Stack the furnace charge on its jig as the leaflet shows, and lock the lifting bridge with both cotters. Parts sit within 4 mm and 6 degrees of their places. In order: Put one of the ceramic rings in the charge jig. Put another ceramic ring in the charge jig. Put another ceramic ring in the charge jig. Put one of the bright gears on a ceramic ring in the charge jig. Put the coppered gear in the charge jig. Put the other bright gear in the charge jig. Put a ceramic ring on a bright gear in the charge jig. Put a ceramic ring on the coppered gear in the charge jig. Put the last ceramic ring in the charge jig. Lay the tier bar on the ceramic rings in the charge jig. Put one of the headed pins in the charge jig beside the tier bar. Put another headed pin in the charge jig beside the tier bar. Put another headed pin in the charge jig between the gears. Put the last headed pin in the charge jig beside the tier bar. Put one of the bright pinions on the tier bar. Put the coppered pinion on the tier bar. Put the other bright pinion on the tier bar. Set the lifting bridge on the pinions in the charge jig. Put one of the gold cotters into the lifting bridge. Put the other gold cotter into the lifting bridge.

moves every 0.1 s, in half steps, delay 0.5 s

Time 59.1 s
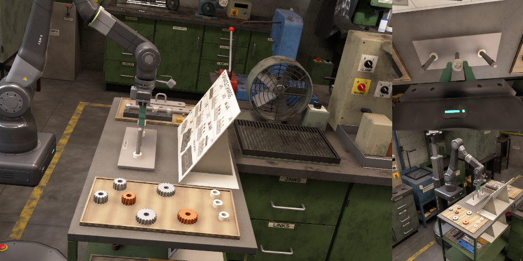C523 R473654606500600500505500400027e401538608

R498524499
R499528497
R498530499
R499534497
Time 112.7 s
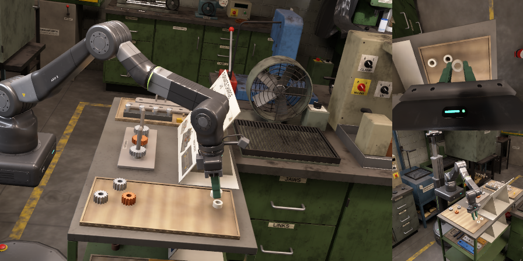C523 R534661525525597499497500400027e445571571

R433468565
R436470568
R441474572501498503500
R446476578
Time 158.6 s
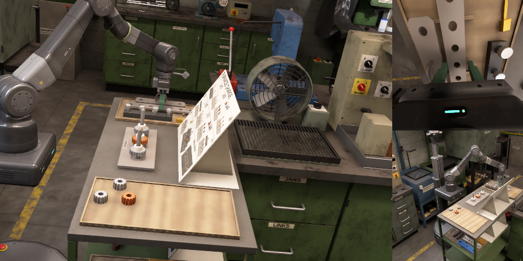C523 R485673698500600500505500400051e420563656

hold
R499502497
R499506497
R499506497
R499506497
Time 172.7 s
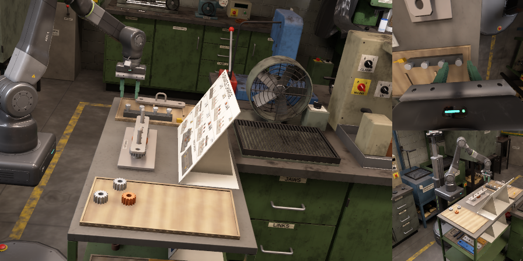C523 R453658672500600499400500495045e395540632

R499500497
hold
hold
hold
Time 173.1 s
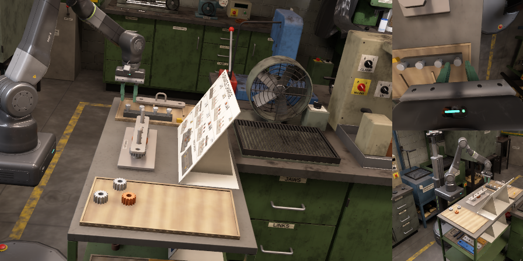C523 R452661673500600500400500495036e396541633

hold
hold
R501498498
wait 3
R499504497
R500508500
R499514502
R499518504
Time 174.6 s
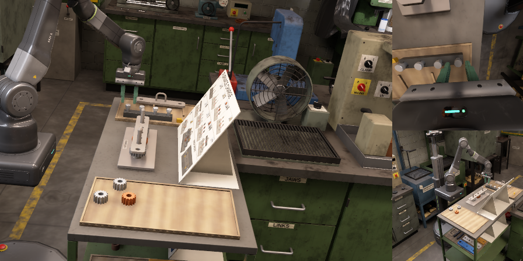C523 R453664673500600500400500495036e397542635

R498500499
R498500499500500500476
hold
hold
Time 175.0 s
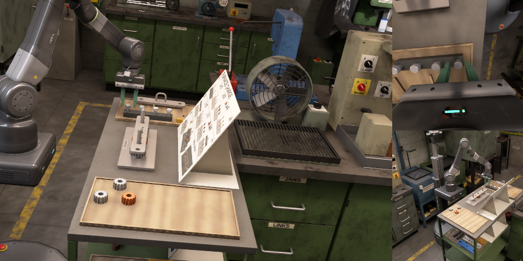C523 R453667674500600500400500495036e399543637

hold
hold
hold
hold
hold
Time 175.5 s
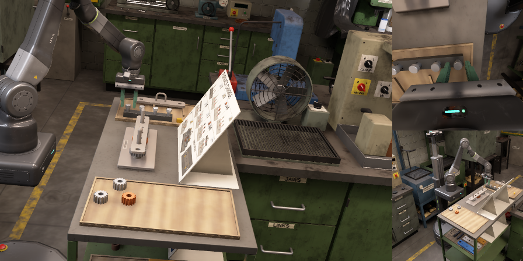C523 R453668674500600499400500495022e399543637

R499494497
R500486496
R500476496
R499468497
R500460496
R500452489
R500450477
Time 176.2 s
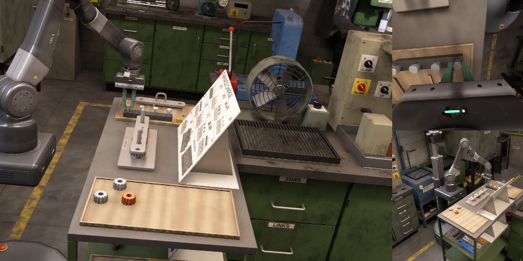C523 R453667674500600499400500495021e398543636

R503450463
R504454444
R505458429
R508464422
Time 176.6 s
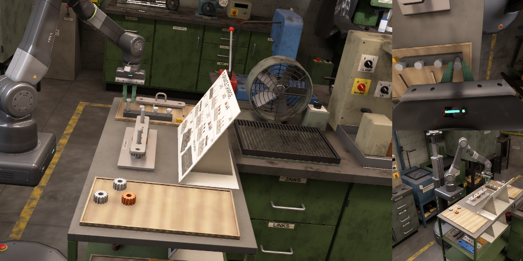C523 R453660673500600500400500495021e395540632

R509470418
R509476414
R506482408
R505488406
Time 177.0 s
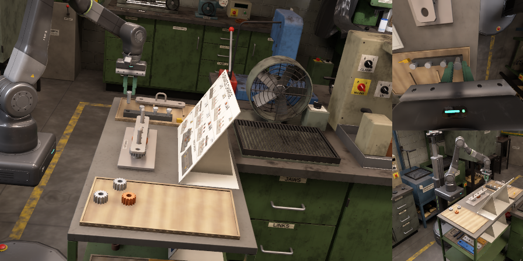C523 R454649664500600500400500495021e389536622

R504494403
R504498403
R505502401
R508500405
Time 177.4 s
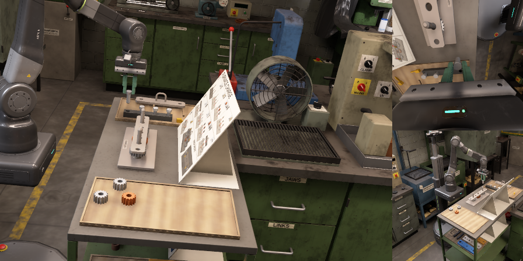C523 R456643646500600500400500495021e384534613

R509498405
R509498407
R509500407
R512500411
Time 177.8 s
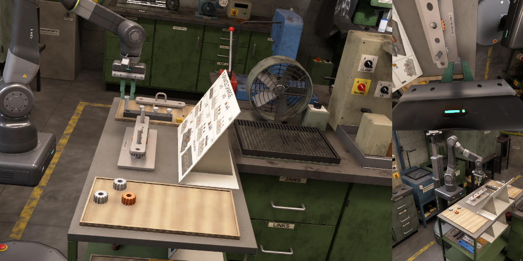C523 R456642625500600500400500495021e381533607

R517500413
R530502419
R542502428
R549506442
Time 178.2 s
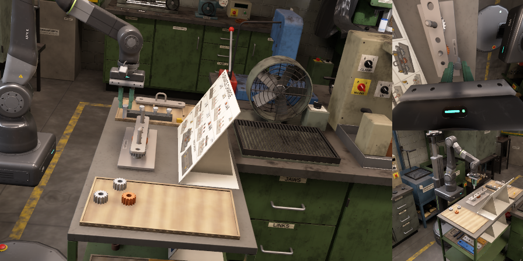C523 R458642604500600500400500495021e381533604

R549512454
R542518468
R530520481
R516520491
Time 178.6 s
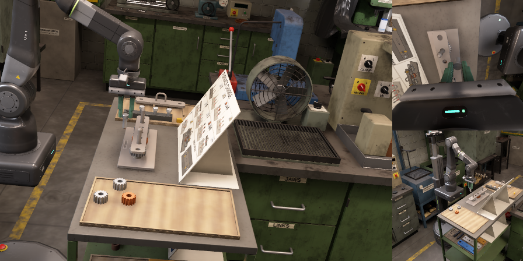C523 R463643586500600500400500495021e389534601

R506516496
R498512499
R497506501
hold
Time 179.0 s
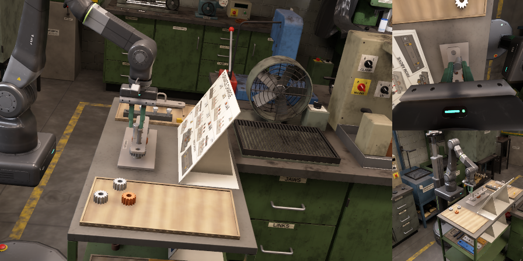C523 R473646576500600500400500495021e400537598

hold
hold
hold
hold
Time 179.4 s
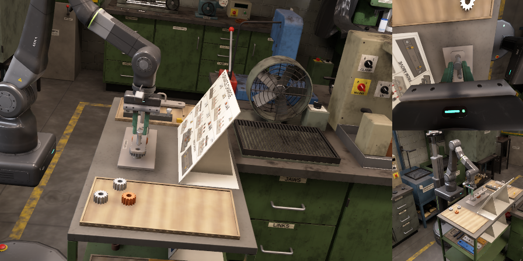C523 R475649575500600500400500495021e402538598

R497498503
hold
hold
R498500499
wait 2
R498500499
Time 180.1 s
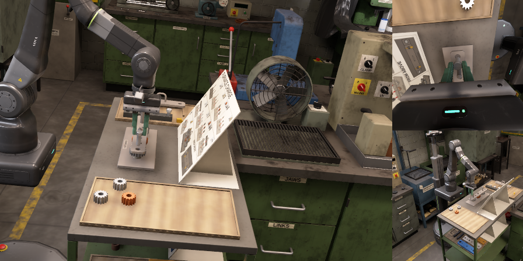C523 R475649576500600500400500495021e402538598

R498504499
R498506499
R499508497
R499510497
R498510499
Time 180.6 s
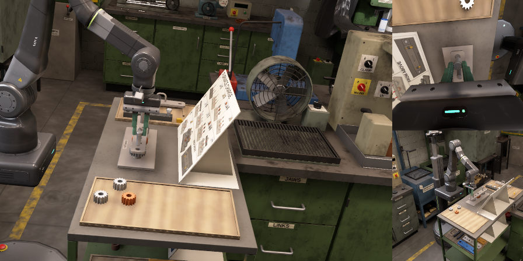C523 R475650576500600500400500495021e402538598

R496510499
R496510499
R497512501
R497516501
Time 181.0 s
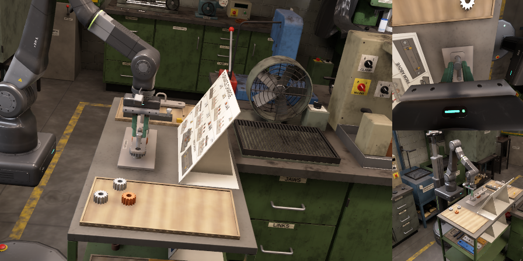C523 R475652575500600500400500495021e403538598

R498518499
R498520499
R498522499
R498520499
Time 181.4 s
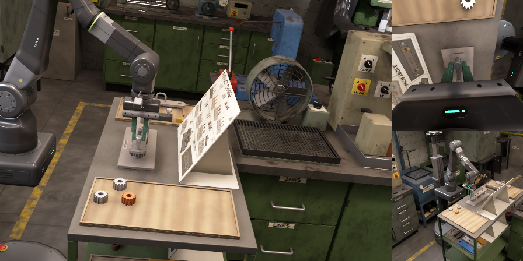C523 R474655575500600500400500495021e405539598

R498518499
R498514499
R498508499
hold
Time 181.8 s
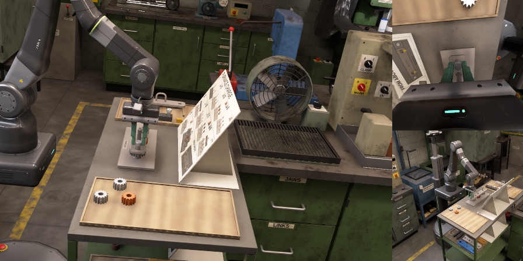C523 R474659575500600500400500495021e408540597

hold
R498504499500500500514
hold
hold
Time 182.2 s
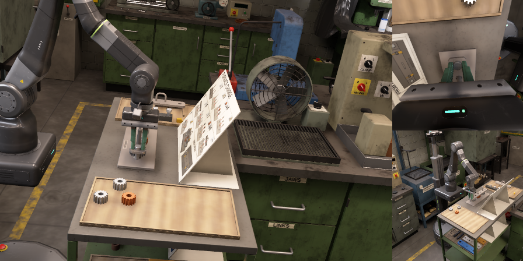C523 R475662575500600500400500495021e410541597

hold
hold
hold
R500496500
R498492499
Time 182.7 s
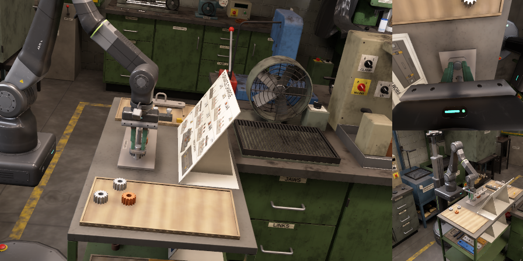C523 R474663575500600500400500495035e410541597

R498480499
R498468499
R499456502
R499444508
R498442512
R497450514
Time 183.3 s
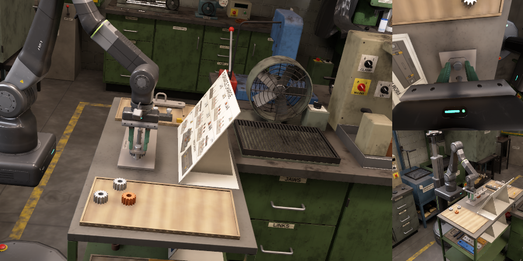C523 R474662575500600500400500495035e409540597

R497464514
R498474512
R497484508
R499494504
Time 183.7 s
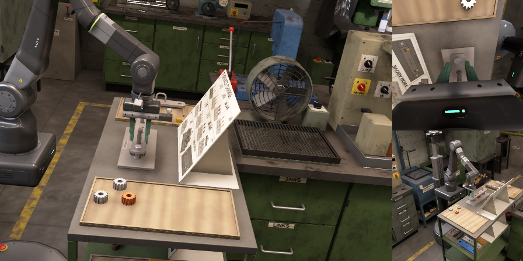C523 R475651576500600500400500495035e402538598

hold
hold
hold
R498498510
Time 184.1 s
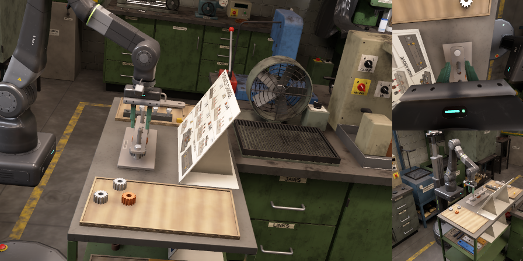C523 R474644578500600500400500495035e398537599

R496498522
R492500540
R490500556
R492498574
R491498586
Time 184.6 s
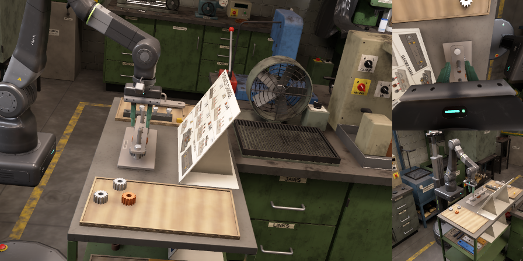C523 R474644579500600500400500495035e398537600

R493498593
R492498595
R492498597
R491498599
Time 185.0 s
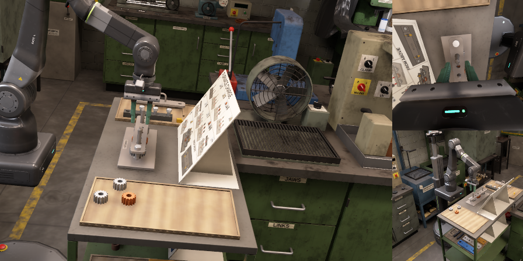C523 R473644589500600499400500495035e395536603

R491500599
R492502597
R492508597
R492514595
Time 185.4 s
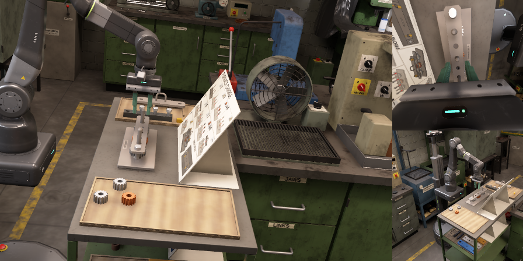C523 R472643609500600499400500495035e393535608

R491520593
R492522591
R491526593
R491530593
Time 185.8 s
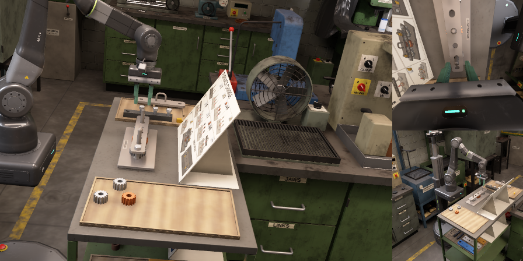C523 R470644631500600499400500495035e394536614

R492532585
R494532574
R496532558
R495532541
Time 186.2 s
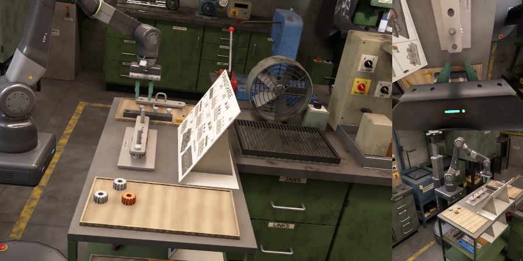C523 R469648652500600499400500495035e398539624

R495528524
R495524509
R496516500
R497508497
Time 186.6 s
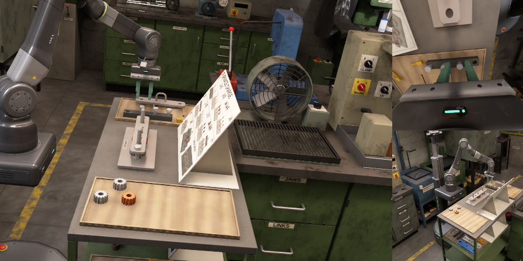C523 R468656670500600499400500495035e403543634

hold
hold
hold
hold
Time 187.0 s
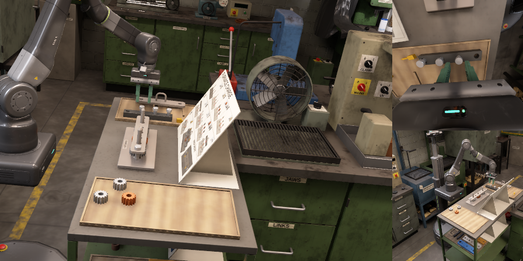C523 R467662675500600499400500495035e405546638

hold
R500498496
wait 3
R497502497
R498506495
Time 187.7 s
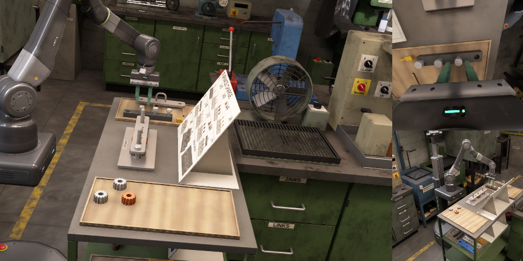C523 R467663675500600500400500495035e405546637

R496510494
R496512494
R497512497
R499512497
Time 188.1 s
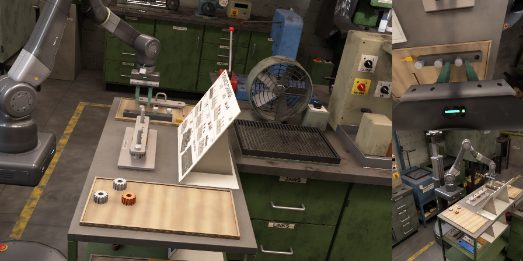C523 R467663674500600500400500495035e405546637

R499510497
R499506497
hold
hold
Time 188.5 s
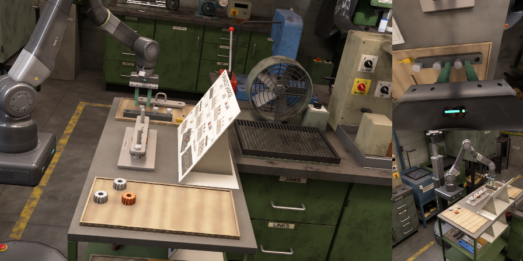C523 R466666674500600500400500495035e406546638

R499498497500500500477
hold
hold
hold
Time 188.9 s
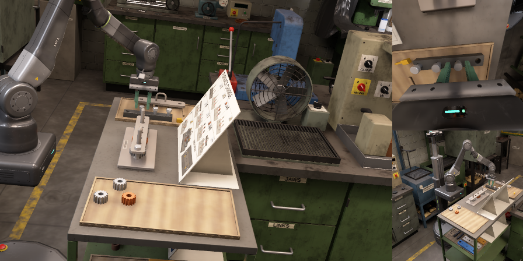C523 R467667674500600500400500495035e407547639

hold
hold
R497494497
R497486497
R497476497
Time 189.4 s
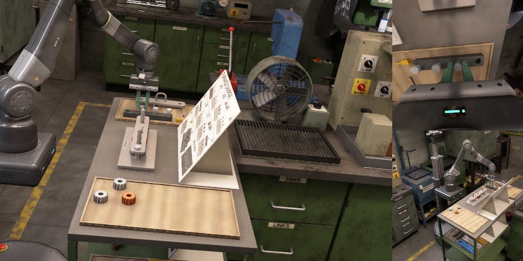C523 R467667674500600499400500495021e407547639

R499466497
R496454494
R494446487
R491448471
R489452455
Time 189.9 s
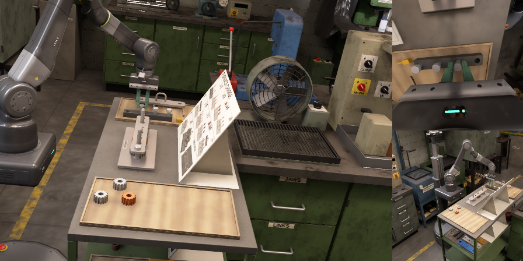C523 R466665674500600499400500495021e405546638

R489454438
R487456425
R487460414
R487464408
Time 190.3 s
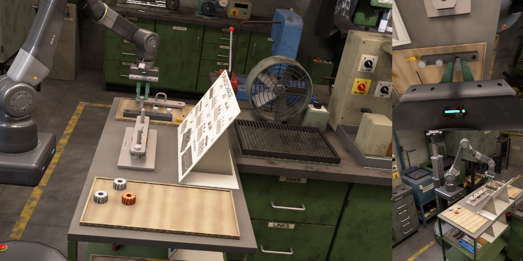C523 R465654671500600500400500495021e400542632

R489470402
R493478399
R497486399
R501492400
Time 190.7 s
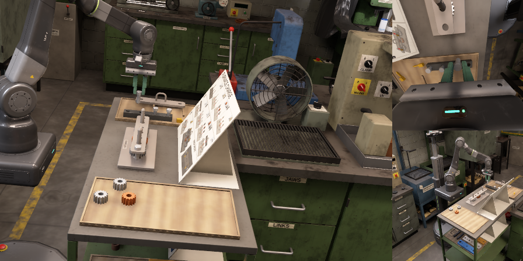C523 R463645655500600500400500495021e392537621

R509498401
R516504404
R522506406
R527508410
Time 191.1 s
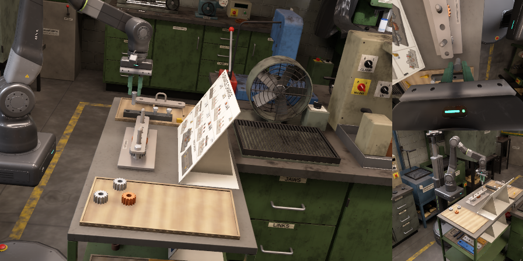C523 R461640634500600500400500495021e385534611

R532512420
R531516433
R529520451
R525522467
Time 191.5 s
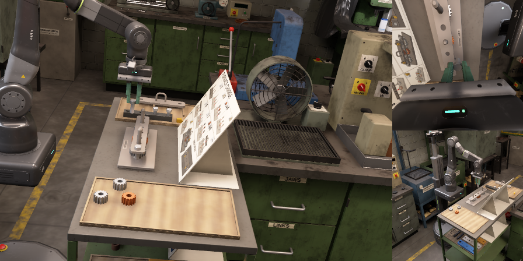C523 R464641613500600500400500495021e386534606

R515520482
R503516492
R498512499
R498508499
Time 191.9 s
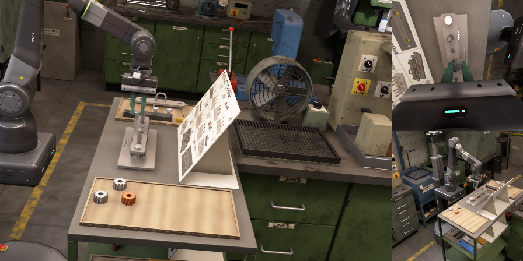C523 R471644598500600500400500495021e393535604

hold
hold
hold
hold
